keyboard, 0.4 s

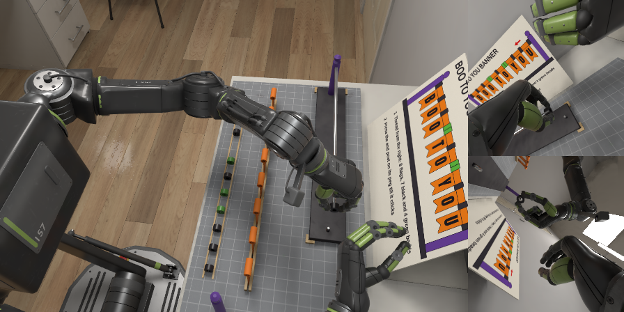R 220 606 256, 91 -12 40, -42 -27 87, 6, tips 15 36 124, 21 58 125, 4 58 125, -13 58 122, -28 60 109. L 153 709 377, 0 100 0, -99 0 16, 6, tips 16 -31 124, 16 -60 126, 6 -45 63, -10 -43 56, -22 -42 51. Base. Camera 844, -6 81 59, 100 7 0

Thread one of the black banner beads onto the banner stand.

L> w6 x6
